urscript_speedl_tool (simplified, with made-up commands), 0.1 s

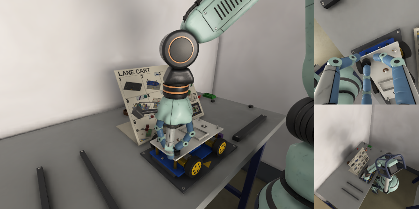R 41 262 346, -1 100 0, 27 0 96, 28, tips 0 -25 147, 23 13 146, -12 8 141. Base. Camera 360, 0 37 93, 100 0 0

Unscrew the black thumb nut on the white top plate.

speedl(in_tool([0.000, 0.000, 0.000, 0.00, 0.00, 0.00]), a=5)
rq_move(157)
set_thumb([0.000, 0.000, 0.000])
set_index([0.000, 0.000, 0.000])
set_middle([-0.030, 0.017, -0.002])
set_base([0.000, 0.000, 0.00])
